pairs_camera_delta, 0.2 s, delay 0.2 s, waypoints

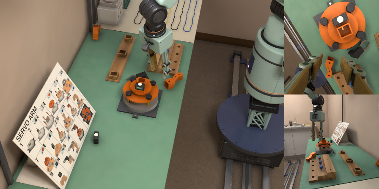R 79 -113 1796, 11 61 79, -70 -52 50, 58. Base. Camera 1339, 4 -71 -71

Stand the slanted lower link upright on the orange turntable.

position x=+32 y=-1 z=+43 rotation rx=+2.3 ry=+6.9 rz=+3.8 | base forward=+0 left=+0 turn_left=+0.0
